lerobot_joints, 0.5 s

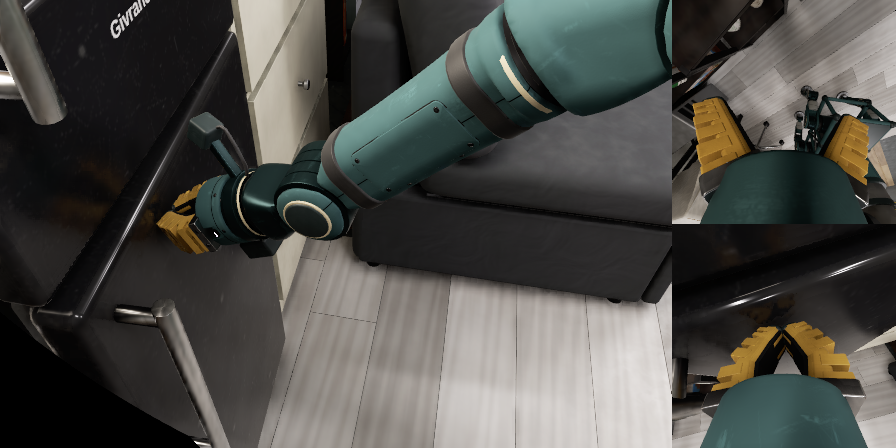R joints -26 90 -10 57 -15 -18 3, 741 210 792, 70 50 -50, 58 -82 0, 0. L joints 21 43 -16 115 -25 14 -8, 424 394 776, 0 0 -100, 0 -100 0, 87. Torso joints 105. Camera 277 298 1253, 58 -35 -73, -54 -84 -2
{"right_j1.pos": -25.6, "right_j2.pos": 90.3, "right_j3.pos": -10.1, "right_j4.pos": 56.9, "right_j5.pos": -14.9, "right_j6.pos": -17.7, "right_j7.pos": 2.6, "right_grip.pos": 0, "left_j1.pos": 20.8, "left_j2.pos": 43.3, "left_j3.pos": -16.3, "left_j4.pos": 114.6, "left_j5.pos": -25.3, "left_j6.pos": 13.8, "left_j7.pos": -7.7, "left_grip.pos": 100, "t1.pos": 105.1}

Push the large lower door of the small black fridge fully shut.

{"right_j1.pos": -26.2, "right_j2.pos": 93.4, "right_j3.pos": -10.5, "right_j4.pos": 50.3, "right_j5.pos": -13.5, "right_j6.pos": -14.3, "right_j7.pos": 2.8, "right_grip.pos": 0, "left_j1.pos": 20.9, "left_j2.pos": 43.3, "left_j3.pos": -16.2, "left_j4.pos": 114.5, "left_j5.pos": -25.2, "left_j6.pos": 13.9, "left_j7.pos": -7.7, "left_grip.pos": 100, "t1.pos": 105.1}
